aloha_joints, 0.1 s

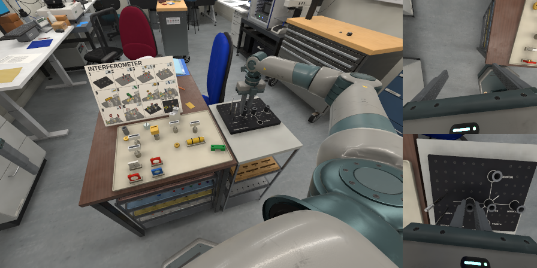R joints 70 69 -73 84 -97 87 -146, 580 -580 793, 0 0 -100, -34 -94 0, 24. L joints 84 55 -71 110 91 -105 54, 561 330 937, 0 0 -100, -1 -100 0, 128. Torso joints 614. Camera 123 -41 1338, 58 -34 -74, -50 -86 0
[1.463, 0.965, -1.231, 1.912, 1.594, -1.826, 0.934, 1.00, 1.220, 1.208, -1.282, 1.466, -1.688, 1.519, -2.552, 0.18, 0.614]

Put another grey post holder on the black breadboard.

[1.463, 0.965, -1.231, 1.912, 1.594, -1.825, 0.934, 1.00, 1.214, 1.207, -1.283, 1.464, -1.689, 1.511, -2.553, 0.00, 0.614]
